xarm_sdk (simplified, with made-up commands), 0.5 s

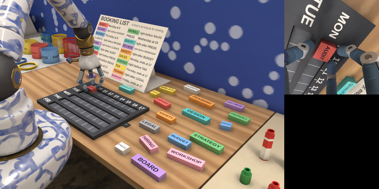R 522 274 35, 13 1 -99, 99 -1 13, 39, tips 0 -42 147, 17 10 147, -17 10 147. Base. Camera -114 -608 514, 66 61 -44, 68 -73 1
arm.set_servo_cartesian([522.1, 273.5, 34.6, 172.7, -0.5, 89.6])
arm.set_gripper_position(231)
arm.move_thumb(0.0, -41.8, 147.2)
arm.move_index(17.5, 9.8, 147.2)
arm.move_middle(-17.4, 9.8, 147.2)
base.move(0.0, 0.0, 0.0)

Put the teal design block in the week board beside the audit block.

arm.set_servo_cartesian([531.4, 245.0, 65.9, 172.5, -0.5, 89.6])
arm.set_gripper_position(346)
arm.move_thumb(0.0, -37.3, 146.4)
arm.move_index(32.1, 19.0, 147.1)
arm.move_middle(-32.1, 18.1, 147.1)
base.move(0.1, 0.0, 0.0)
